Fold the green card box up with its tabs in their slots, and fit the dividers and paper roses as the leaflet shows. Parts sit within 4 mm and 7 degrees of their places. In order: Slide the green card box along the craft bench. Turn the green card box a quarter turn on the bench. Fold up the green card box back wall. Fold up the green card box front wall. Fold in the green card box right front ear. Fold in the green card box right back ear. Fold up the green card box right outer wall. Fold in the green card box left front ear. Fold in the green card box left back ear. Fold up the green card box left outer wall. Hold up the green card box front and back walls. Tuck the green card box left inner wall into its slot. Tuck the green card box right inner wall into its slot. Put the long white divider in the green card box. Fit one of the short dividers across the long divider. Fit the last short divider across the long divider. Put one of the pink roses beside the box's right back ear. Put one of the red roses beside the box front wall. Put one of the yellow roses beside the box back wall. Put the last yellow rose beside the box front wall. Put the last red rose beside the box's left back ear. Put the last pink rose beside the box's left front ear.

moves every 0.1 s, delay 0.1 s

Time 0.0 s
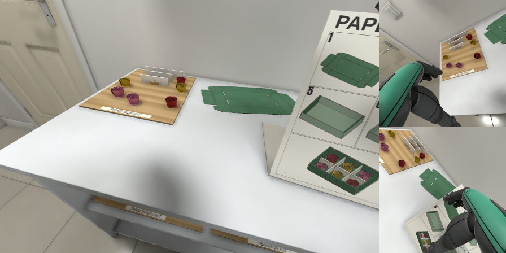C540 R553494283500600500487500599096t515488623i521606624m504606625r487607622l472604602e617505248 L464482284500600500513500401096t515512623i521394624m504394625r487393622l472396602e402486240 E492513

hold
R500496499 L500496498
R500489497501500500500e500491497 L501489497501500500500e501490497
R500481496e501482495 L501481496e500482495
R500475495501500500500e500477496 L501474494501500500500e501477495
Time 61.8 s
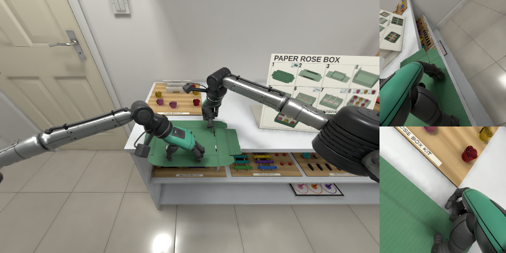C542 R519600362504593463490537592033t515514609i515581611m506543574r490540566l478539559e573544291 L495601321499600505400499499085t515503624i523403626m506403625r490460566l478461559e400553277 E500527

R500500487
R500500490m500501500 L500497503m500501501
L501487513500500501500
L503480525
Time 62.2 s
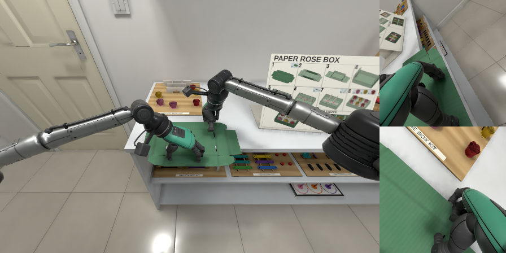C542 R519600357504593463490537592033t515514609i515581611m506544574r490540566l478539559e578545290 L495600322499600505400499500084t515503624i523405626m506404626r490460566l478461559e400552277 E500527

R500500500 L504484536
L503494539
L501503532e518498512
Re500496501 L500510522
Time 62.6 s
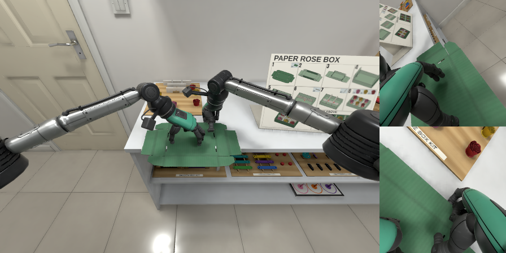C542 R519600357504593463490538592034t515514609i515581611m506544574r490540566l478539559e578545289 L496595337499600504400499500084t515503624i523405626m506404626r490460566l478461559e408551283 E500527

L500516512501500502500
R500498499 L500517504501500503500
R500496498i500499499 L499513500m500499500
R500492497501500500500
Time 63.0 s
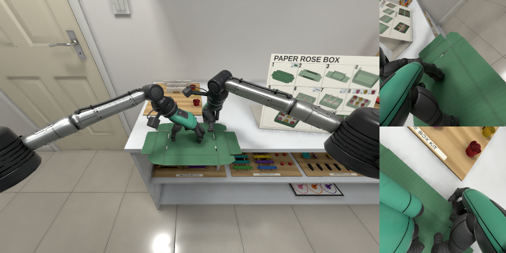C542 R519600357504593463490538592034t515514609i515582611m506544574r490540566l478539559e578544290 L497599342498600505400498500083t515503624i523405626m507406625r490460566l478461559e413551286 E500527

R500489495503500500500i500496498
R500488492504500500500 Lm499498501
R499489488503500501500i501494498
R499492486503500501500
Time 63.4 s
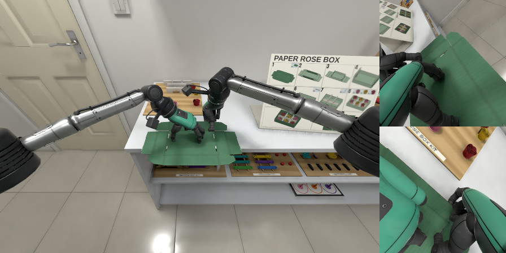C542 R519596354504594466490534594035t515514609i515583611m506544574r490540566l478539559e581543289 L497599342499600506400499500084t515503624i524404625m507405625r490460566l478461559e412552285 E500527

R499495485503499500500i501494499
R500497485503499500500i501493499 Lm499497501
R500501486503500500500 Li501500500
R500504487502500500500i501493499 Li501501500
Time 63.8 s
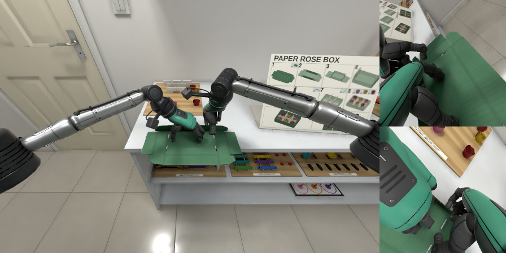C542 R518594347503596471490529595034t515514609i515582610m506544574r490540566l478539559e587543286 L497599342499600506400499500084t515503624i523404625m507405625r490460566l478461559e412552285 E500527

R501507488501500500500
R501508490501500501500 Lm498497501
R501508493
R501507495500500500500i500497500
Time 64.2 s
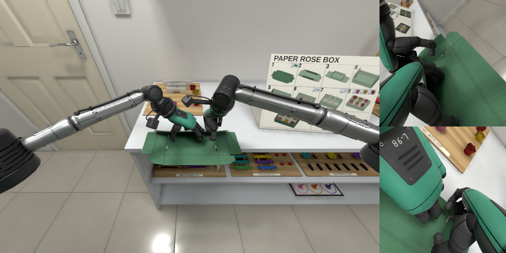C542 R518596343503597474490526596032t515514609i516578609m506544574r490540566l478539559e591544284 L497599342499600506400499500084t515503624i524404625m507405625r490460566l478461559e412552285 E500527

R501507496
Ri500497501
Lm498496501
hold
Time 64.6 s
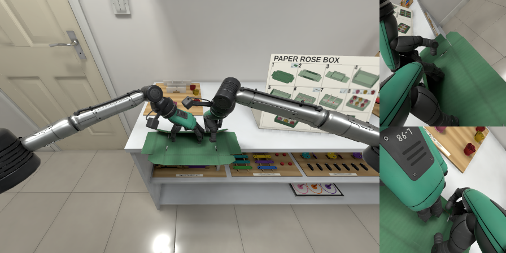C542 R518596343502597476490524596033t515514609i515580609m506544574r490540566l478539559e592545284 L497599342499600506400499500084t515503624i524403625m507405625r490460566l478461559e412552285 E500527

Ri500497502 Li501502501
hold
Lm497496502
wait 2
Li501502500m498496501
Ri500497502
R501505499
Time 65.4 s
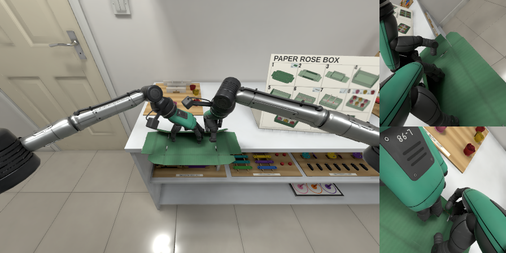C542 R518596343502597476490524597033t515514609i515580610m506544574r490540566l478539559e592545284 L497599342499600506400499500084t515503624i524404626m506405625r490460566l478461559e412552285 E500527

R501501502500500499500 Lm499495501
R501496507503500500500e501495500
R501490511508500501500 Li500502500
R501486512510500501500i500499500
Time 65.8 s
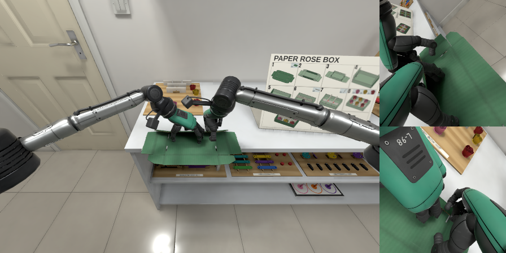C542 R518595344502598478490522597032t515514609i515578612m506544574r490540566l478539559e592544284 L497599342499600506400499500084t515503624i524404625m506404625r490460566l478461559e412552285 E500527

R501491508i500500499
R500497504502500500500i500501499
Ri500502499 Li499501500m499495501
Ri500502499
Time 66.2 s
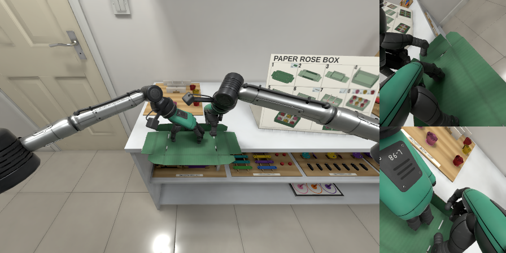C542 R518591347501599488490512599032t515514609i515578611m506544574r490540566l478539559e593542283 L497599342499600506400499500084t515503624i524405625m506404625r490460566l478461559e412552285 E500527

hold
hold
R501502502 Lm499494501
R501503503 Li500500501
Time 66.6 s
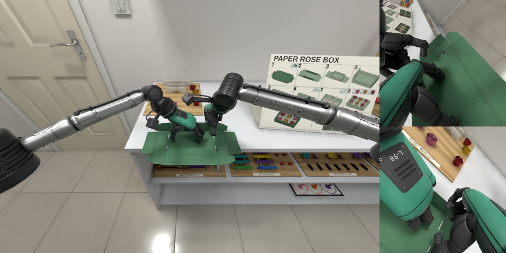C542 R518591347501599488490512599033t515514609i515580610m506544574r490540566l478539559e593542283 L497599342499600506400499500084t515503624i524405625m506404625r490460566l478461559e412552285 E500527

R501502502 Lm500494501
hold
hold
R501499491507500501500 Li499500499
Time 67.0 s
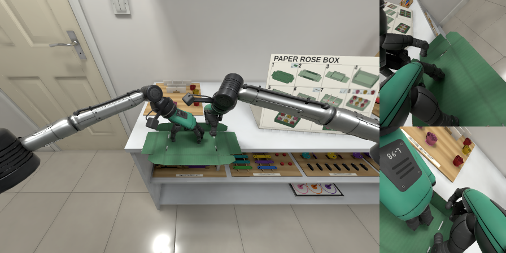C542 R519591348502599488490512599033t515514609i515580610m506544574r490540566l478539559e593543283 L496599342499600506400499500084t515503624i524404626m506403626r490460566l478461559e412552285 E500527

R501498479515501501500 Lm499495500
R501501470517503501500
R500506465517505501500
R498513463517506501500e512511489 L500509500
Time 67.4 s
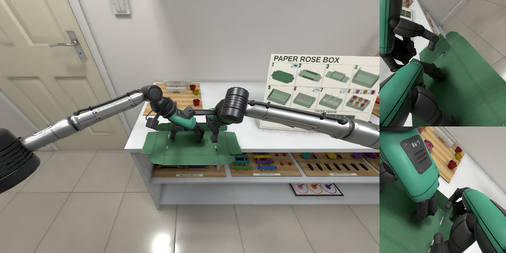C542 R519591340500600506492494599033t515514609i515580610m506544574r490540566l478539559e600544279 L496599342499600506400499500084t515503624i523404625m506404625r490460566l478461559e412552285 E500527

R497518462516506501500e505514493 Lm500495501
R498521464515504501500e502518494 Li501500501
R500522468514502500500e501520493 Lm500496501
R501523483510500500500e499516495
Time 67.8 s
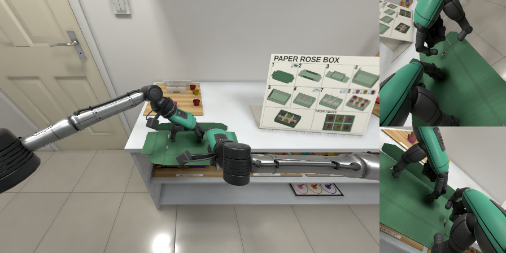C542 R518597324500595531500469595033t515514609i515580610m506544574r490540566l478539559e603550274 L497599342499600506400499500084t515503624i523404625m506404625r490460566l478461559e412552285 E500527

R500521500505500500500 Lm499496501
R500514514
R500504520
R500495515 Li500499499
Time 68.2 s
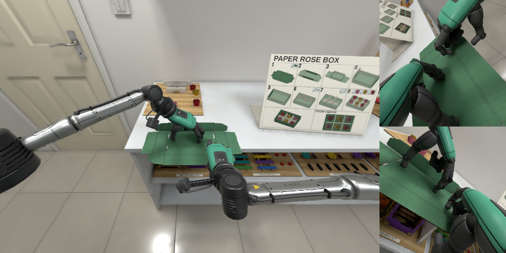C542 R518605323500591540500460591033t515514609i515580610m506544574r490540566l478539559e602555273 L497599342499600506400499500084t515503624i524405626m507404625r490460566l478461559e412552285 E500527

R501489507
R501486504
R500485504
R500484507e500490503
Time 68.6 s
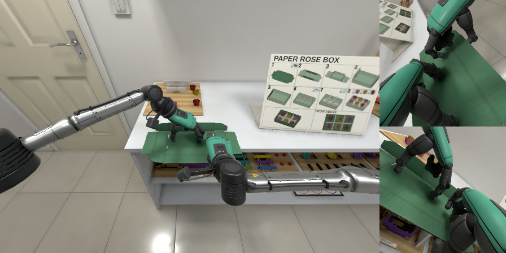C542 R518602326500592540500460592034t515513610i515580610m506544574r490540566l478539559e602554274 L497599342499600506400499500084t515503624i524404625m507404625r490460566l478461559e412552285 E500527

R500485509500500500500 Lm499496501
R500488512t500502499
R499491514
R500494516
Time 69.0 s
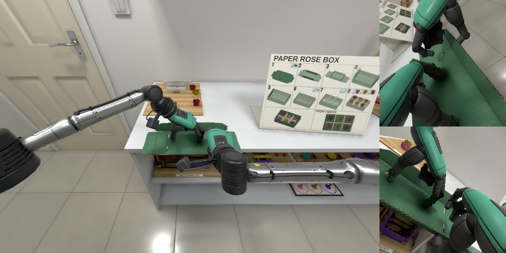C542 R518595330500591541500459591035t515512610i515580610m506544574r490540566l478539559e602551275 L497599342499600506400499500085t515503624i524404625m506403625r490460566l478461559e412552285 E500527

R500497517t500503498 Li500501501
R500500516
R501503515
R502506514t501503499
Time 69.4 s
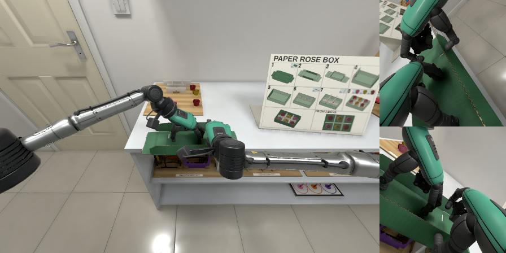C542 R517594336500591540500460591035t515512609i515580610m506544574r490540566l478539559e601550276 L497599342499600506400499499085t515503624i523403625m505403625r490460566l478461559e412552285 E500527

R501508512 Lm501498501
R500508509e498499502 Lm502499501
R501507506 Li501501500
R501505505
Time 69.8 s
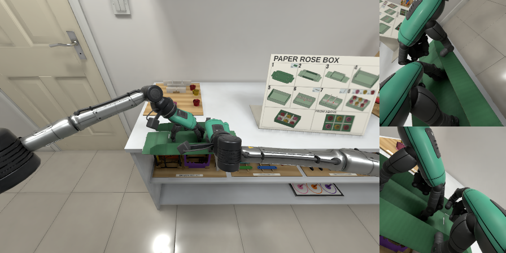C542 R518596341500592540500460592032t515515608i515580610m506544574r490540566l478539559e600550277 L497599342499600506400499499085t515503624i523404626m505403625r490460566l478461559e412552286 E500527

Rt500500501 Li501502500m502499501
R501505504 Lm503500501
Rt500500502
hold
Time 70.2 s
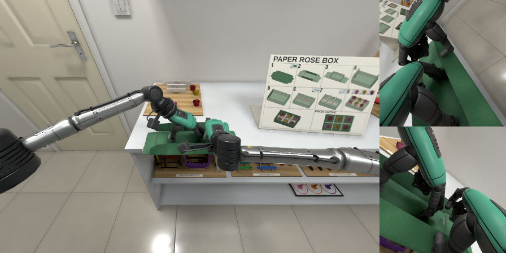C542 R518596341500592540500460592033t515514608i515580610m506544574r490540566l478539559e600550277 L497600343499600507400499499085t515503624i524404625m505403625r490460566l478461559e412552286 E500527

Rt500500502
Rt500500502 Lm503501500
hold
Rt500500502
Lm502501501
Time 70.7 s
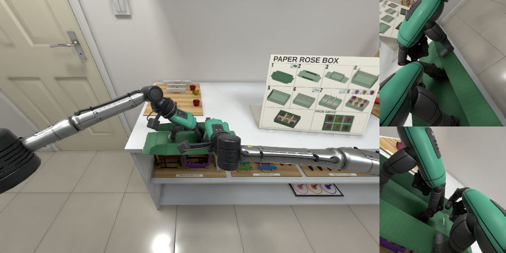C542 R517596341500592540500460592033t515514608i515580610m506544574r490540566l478539559e600550277 L497600343499600506400499499085t515503624i524404625m507403625r490460566l478461559e412552286 E500527

Rt500500502
R502505502 Lm501502501
R502501498
R501497492500499500500t500500502 Lm500502501
R500493486497496500500t500499502
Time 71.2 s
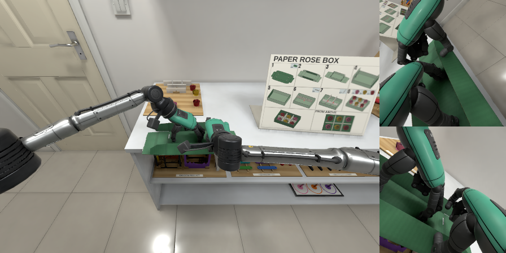C542 R518595340500592540500460592033t516514610i515580610m506544574r490540566l478539559e600550277 L497600342499600506400499499084t515503624i524404625m508403625r490460566l478461559e413552285 E500527

R499490483493492500500
R501489481491489499500
R503489481491488499500t501500499 Lm499502501
R503493488494492499500t500500498
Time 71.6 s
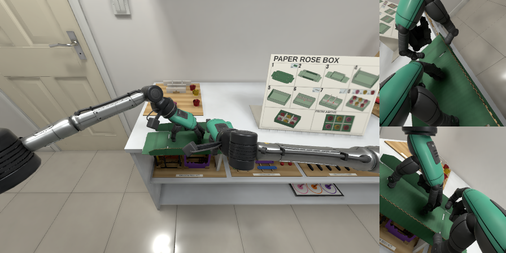C542 R518590332496595531488469594034t516513611i515580610m506544574r490540566l478539559e605546273 L497600342499600506400499499084t515503624i524404625m507403625r490460566l478461559e412552285 E500527

hold
hold
Lm499502501
hold
R501500500499499500500t499498503i499502504
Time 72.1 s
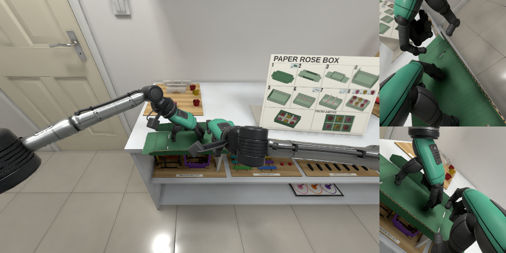C542 R518589329496596527483473595034t516513609i515580610m506544574r490540566l478539559e608544271 L497600342499600506400499499084t515503624i523405625m507404625r490460566l478461559e413552285 E500527

R509498499496493499500
R516495498493488497500t500498504i500502504 L498508499
R520493497491485496500t500497505i500503504 L499501499499497502500
R520493497490484496500 L499493499499493500500i501500500
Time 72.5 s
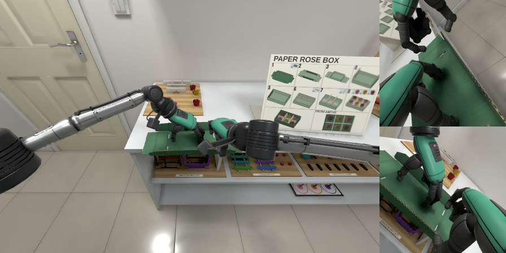C542 R522588329496598521473478594037t515511613i514583614m506544574r490540566l478539559e612542267 L497599342499600506400499500084t515503624i523405625m507404625r490460566l478461559e413552285 E500527

R520492497490485497500t500496506i500504505e514485482 L497491500500488500500
R519491496491485497500t500499502i500502503 L496493499500484500500m500499500
R518493495492484497500t500497505i500504506 L496498500500481499500m500499499
R518494494494483497500t501499503i501501503 L497499501500481499500
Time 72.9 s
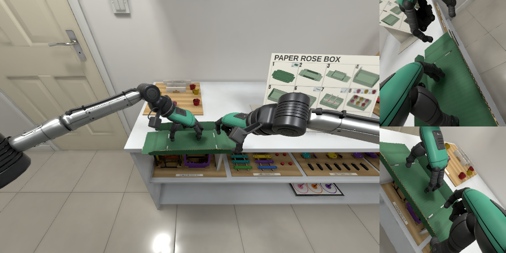C542 R530585326497600508454492588043t515507619i514587620m506544574r490540566l478539559e618536259 L496597341499600505401500486083t515503624i524405625m506405626r490460566l478461559e409550283 E500527

R518497493496482498500t500497505i500503504 L497500501500481499500
R516500491498482499500t499497503i500502502 L497500501500481499500
R515502490500482499500t500497502 L497502501500481499500e494495497
R514504489502482498500 L497504501500483499500t500497500i499502500m500502500
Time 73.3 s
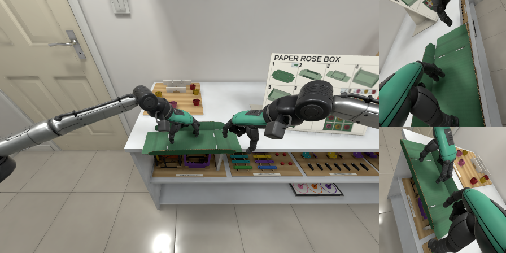C542 R538583322500600500430500571049t515503624i515592625m506544574r490540566l478539559e621535252 L494596342499600504411501455084t515503624i524405625m506405625r490460566l478461559e405549281 E500527

R513506489502482497500t500499500 L498508501500489500500t500493501r500500499
R512506488502482497500t500498500i501502500 L499513500500496500500t500498500r499500500
R513506489502482497500t500496500i501504500 L500510500
R512506489502483498500i500504500
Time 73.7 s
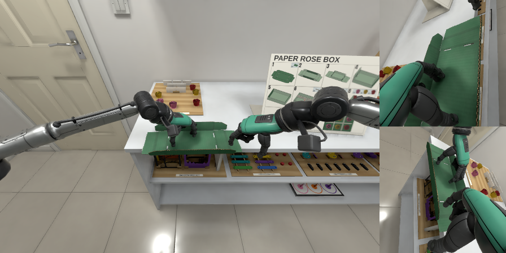C542 R544585318503600504413501550051t515502625i515592625m506544574r490540566l478539559e624536247 L494599343499600504420502440078t515499624i523406625m506406625r490460566l478461559e403549280 E500527

R507504494501489499500
Lt500500501r501500500
hold
hold
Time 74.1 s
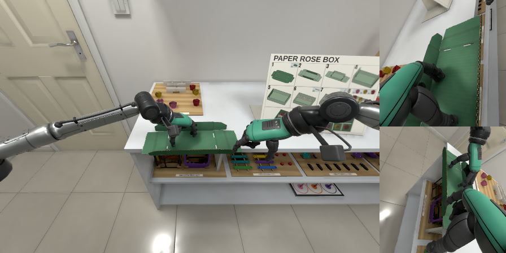C542 R547587315504600507406502535057t515498625i515596625m506544574r490540566l478539559e624536244 L494599343499600504420501440079t515500624i523406625m506406625r490460566l478461559e404549281 E500527

hold
hold
R499500500
R499499499
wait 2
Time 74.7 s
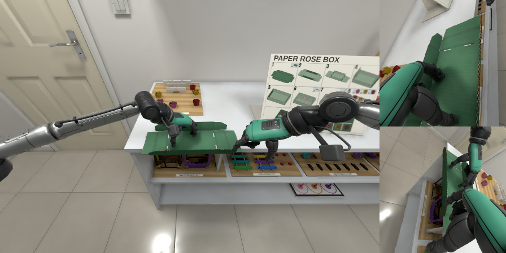C542 R547586315504600506406502535057t515498625i515596625m506544574r490540566l478539559e624536244 L494599343499600504420501440079t515500625i523406625m506406625r490460566l478461559e404549281 E500527

hold
R500513502501500499500
R500526502502500499500
R501527502503500500500
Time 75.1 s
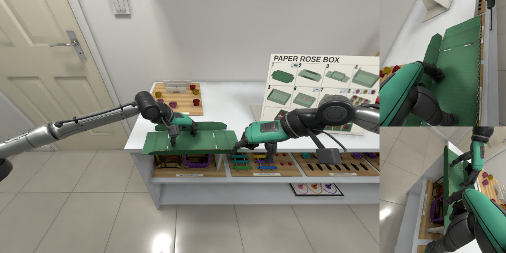C542 R547590315505600507406502535057t515498625i515596625m506544574r490540566l478539559e624537244 L494599343499600504420501440078t515499625i523406625m506406625r490460566l478461559e404549281 E500527

R502522505503499500500
R505512518501494499500e495500514
R505502531500487499500 Lt500501499
R498495539499484498500
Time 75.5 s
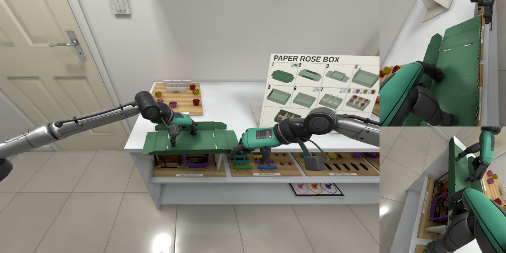C542 R549598321505599510404502529057t515498625i515596625m506544574r490540566l478539559e624538246 L494599343499600504420501440078t515499625i523406625m506406625r490460566l478461559e404549281 E500527

R488494539496485498500
R475495533495488499500 Lt501500500
R467497523494492499500
R465499509495496499500
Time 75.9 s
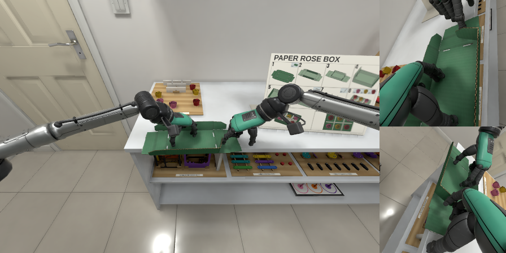C542 R542596335505600505400505508057t515498625i515596625m506544574r490540566l478539559e613539265 L494599343499600504420501440079t515500624i523406625m506407625r490460566l478461559e404549281 E500527

R467501497496499500500e484498517
R474503489 Lt500500501
R482502485
R490502488
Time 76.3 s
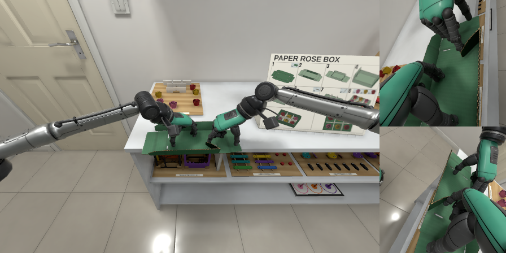C542 R529596333506600500400506505057t515498625i515596625m506544574r490540566l478539559e606539273 L494599343499600504420501440079t515500624i523406625m506407625r490460566l478461559e404549281 E500527

R495500493
R499492499499500500500
R502482504
R503472506
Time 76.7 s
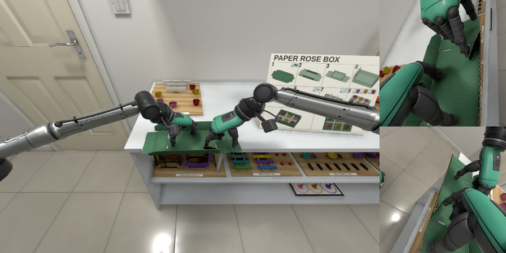C542 R528594331505600500400505506057t515498625i515596625m506544574r490540566l478539559e606539273 L494599343499600504420501440079t515500625i523406625m506407625r490460566l478461559e404549281 E500527

R504469508500501500500
R511478519500503500500
R519490530500506500500e494494506
R523497536500508500500e492496508
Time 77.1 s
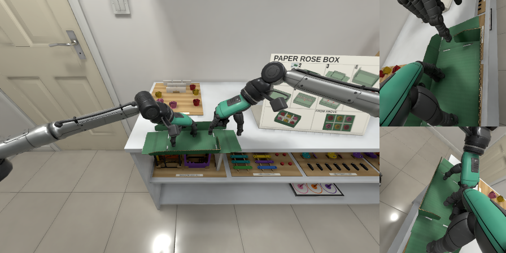C542 R532583338505600500401505509057t515498625i515596625m506544574r490540566l478539559e606536274 L494599343499600504420501440078t515499625i523406625m506407625r490460566l478461559e404549281 E500527

R523498538500508500500e490499509
R522501537499509499500e487500511 Lt501500500
R520503536498511499500e485500512
R516508532495512499500e481501514
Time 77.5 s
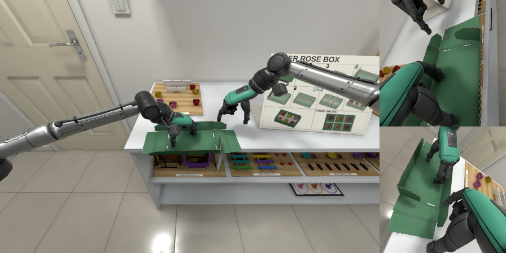C542 R541583353505600497403506522057t515498625i515596625m506544574r490540566l478539559e601535278 L494599343498600504420501440079t515500625i523406625m506407625r490460566l478461559e404549281 E500527

R512514526493511499500
R506520515495507499500
R501523505497503499500
R501524500498500499500
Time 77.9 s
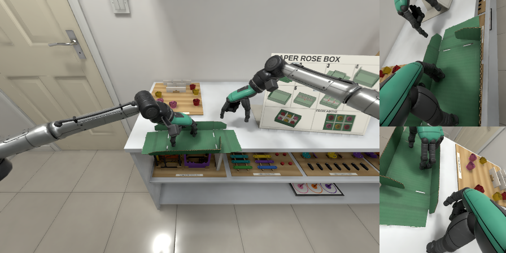C542 R546590362505599488406509534057t515498625i515596625m506544574r490540566l478539559e593537283 L494599343499600504420501440079t515500625i523406625m506407625r490460566l478461559e404549281 E500527

R503521497499499500500 Lt500500499
R506512489499493501500
R508502481500487501500
R501498475502485502500
